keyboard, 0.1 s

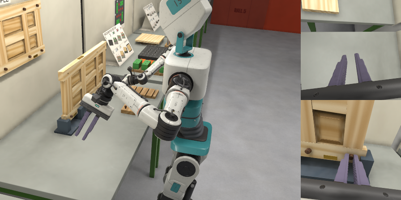R -248 866 1965, -94 26 23, 24 0 97, 13. L -243 724 1096, -46 87 -18, -89 -42 19, 23. Base. Camera 939, 3 45 89, 100 -6 0

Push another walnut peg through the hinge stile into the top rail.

R> x13
